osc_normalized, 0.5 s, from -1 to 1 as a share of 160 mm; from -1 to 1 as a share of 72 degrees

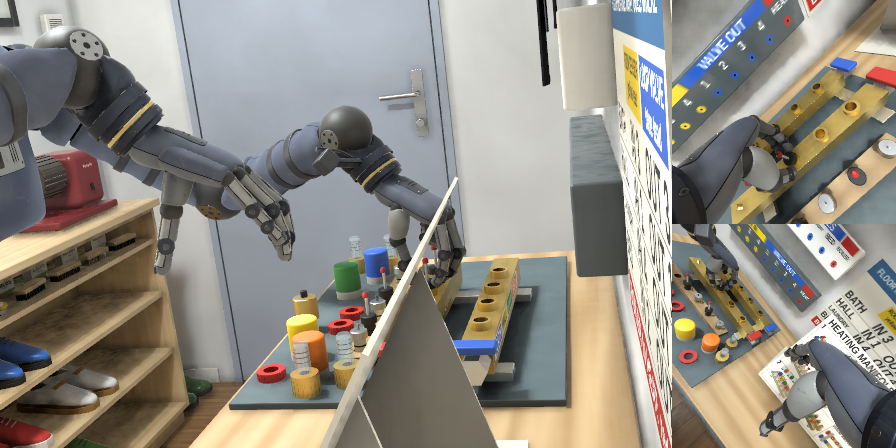R 458 -218 214, 0 0 -100, 98 20 0, 96, tips 15 -12 123, 21 106 124, 4 106 125, -13 107 122, -28 104 102. L 637 91 82, -2 -2 -100, -94 34 1, 21, tips 15 -28 125, 24 -64 125, 6 -64 125, -11 -43 56, -22 -42 51. Base. Camera 688 -990 399, -15 97 -21, 98 12 -14

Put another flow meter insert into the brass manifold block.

[0.000, 0.000, 0.000, 0.000, 0.000, 0.000, -1.00, 0.000, 0.000, 0.000, 0.000, 0.000, 0.000, 0.000, 0.000, 0.000, 0.000, 0.000, 0.000, 0.000, 0.000, 0.000, -0.223, 0.208, 0.356, 0.010, -0.010, 0.000, 0.32, -0.001, 0.017, 0.000, 0.000, -0.031, 0.000, 0.000, -0.028, -0.001, 0.002, 0.013, 0.046, -0.004, 0.005, 0.036, 0.000, 0.000, 0.000]
